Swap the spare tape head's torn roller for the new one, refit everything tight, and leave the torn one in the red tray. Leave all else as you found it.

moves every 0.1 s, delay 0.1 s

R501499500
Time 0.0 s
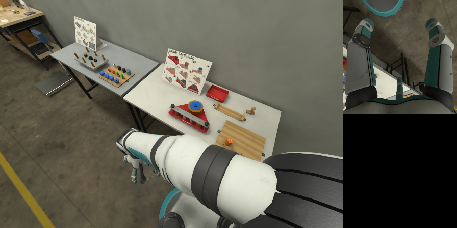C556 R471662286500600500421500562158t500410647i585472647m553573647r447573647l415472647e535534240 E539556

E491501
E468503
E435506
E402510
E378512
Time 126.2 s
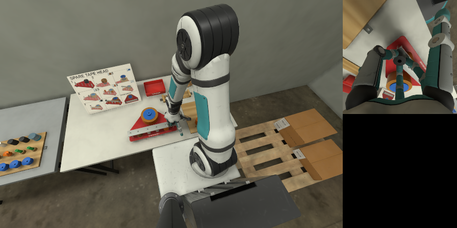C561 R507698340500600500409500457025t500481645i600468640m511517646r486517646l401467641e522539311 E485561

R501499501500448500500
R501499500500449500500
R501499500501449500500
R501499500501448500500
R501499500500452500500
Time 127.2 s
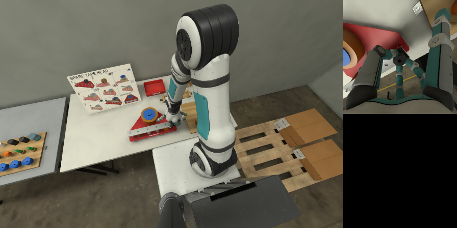C561 R507698340500600500524500403024t500481645i600468640m511517646r486517646l401467641e521539311 E485561

Rt500525484m486481486r516480485
R501499498501502500500t500508497m495494497r505494497
Rt500499500m500501500r499500500
R501499499500502500500r499500500
R501500499500504500500t500500499m500501500r499500500
R501499499500508500500r499500500
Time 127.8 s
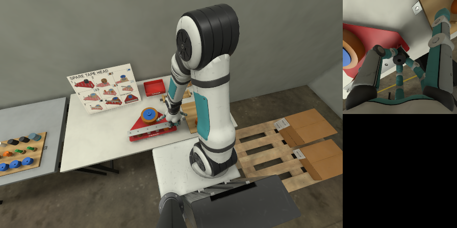C561 R506698340500600500521500402029t500478646i600468640m512518646r485518646l401467641e521539310 E485561

R501499499500518500500t500498499m501502499r498502499
R501499499500529500500t500493499i505498496m504507499r496506499l495499496
R502499499500540500500t500490500i507498495m506509499r496507500l491497493
R502499500500548501500t500493501i507498495m505506501r498505501l493498494
R501499500500551501500i507498494r499503501l494498495
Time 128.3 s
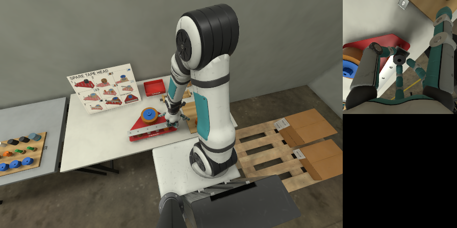C561 R507698340501600500478500402040t500472646i603466638m515523645r482522646l399467639e521539310 E485561

R501499499500552500500i506498495m501500501l495499495
R501499499500552500500i506498494l493498494
R501500499500552500500i506498494
R501500500500552500500i504499496
R501499500500552500500
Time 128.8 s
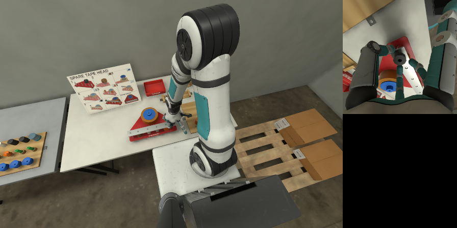C561 R507698340500600500407500463047t500468647i609465633m518526647r481525646l389464631e522539310 E485561

R502499499500552500500l499500499
R502499499500552500500
R501499499500552500500
R501499500500552500500
R501500500500551500500
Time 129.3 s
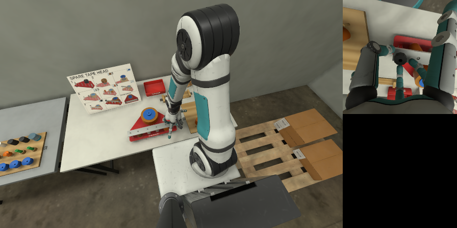C561 R507698340500600500418500557047t500468647i609465633m518526647r481525646l387464629e522539310 E485561

R502500499500551500500
R501499499500552500500
R501499499500552501500
R501499499500552501500
R502499499500552500500
